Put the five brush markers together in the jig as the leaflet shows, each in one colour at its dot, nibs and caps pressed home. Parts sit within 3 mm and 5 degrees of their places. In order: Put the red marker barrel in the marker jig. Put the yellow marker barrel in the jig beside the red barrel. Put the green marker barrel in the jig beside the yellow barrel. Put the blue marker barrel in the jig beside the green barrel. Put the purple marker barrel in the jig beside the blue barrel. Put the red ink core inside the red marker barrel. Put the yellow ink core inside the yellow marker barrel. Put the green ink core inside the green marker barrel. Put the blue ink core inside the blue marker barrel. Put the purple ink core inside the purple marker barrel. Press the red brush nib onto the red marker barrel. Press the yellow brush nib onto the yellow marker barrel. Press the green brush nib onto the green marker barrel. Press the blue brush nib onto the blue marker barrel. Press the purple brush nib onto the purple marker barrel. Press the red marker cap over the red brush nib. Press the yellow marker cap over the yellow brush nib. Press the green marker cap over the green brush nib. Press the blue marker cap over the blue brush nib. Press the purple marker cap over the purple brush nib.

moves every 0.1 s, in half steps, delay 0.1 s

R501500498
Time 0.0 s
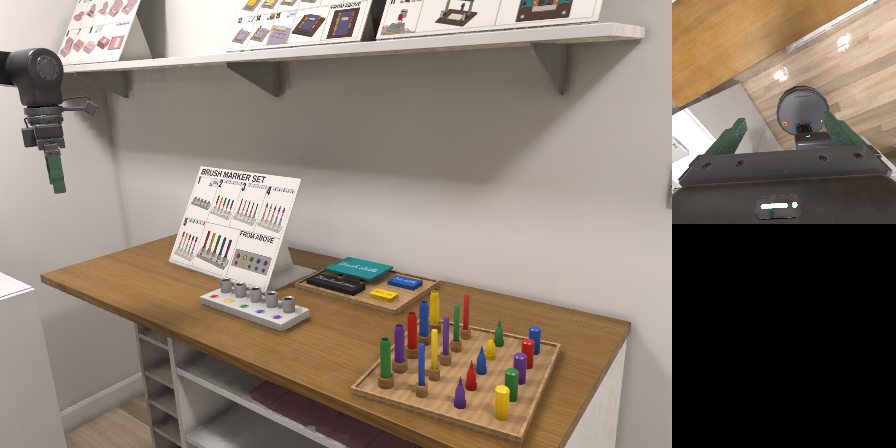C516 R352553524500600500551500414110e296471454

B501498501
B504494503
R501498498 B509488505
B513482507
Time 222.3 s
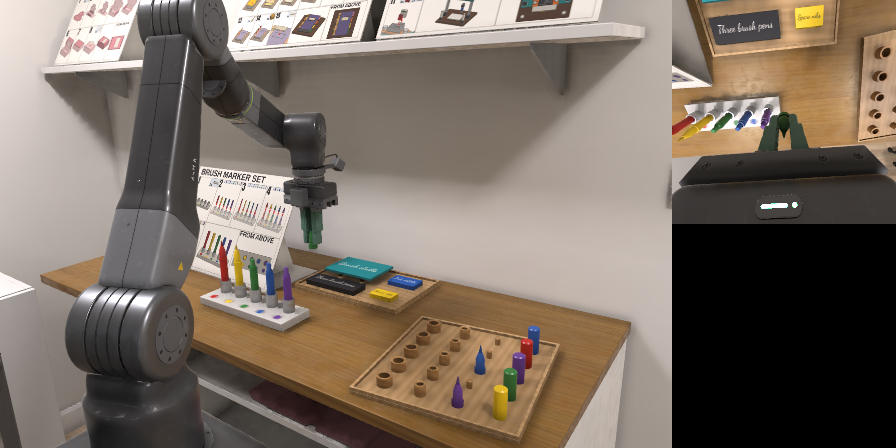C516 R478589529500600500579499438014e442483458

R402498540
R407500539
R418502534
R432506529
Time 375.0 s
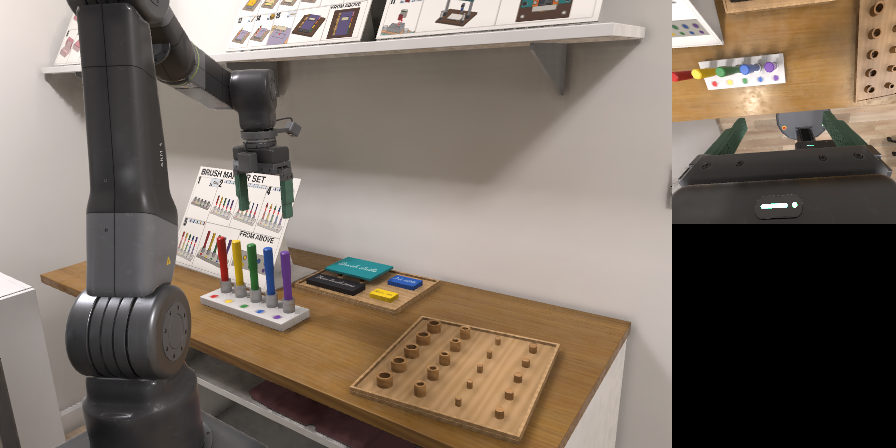C516 R459567510500600500579500438110e431472429

hold
hold
hold
hold
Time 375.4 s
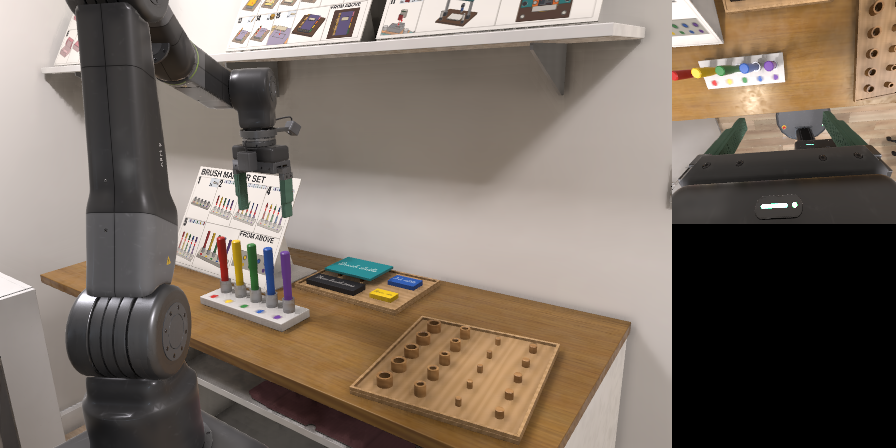C516 R459566509500600500579500438110e431472429

hold
hold
hold
hold
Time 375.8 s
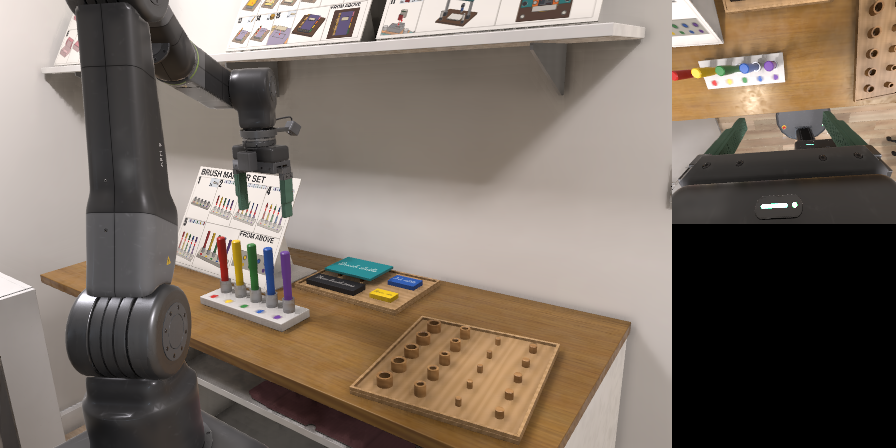C516 R459566509500600500579500438110e431472429

done
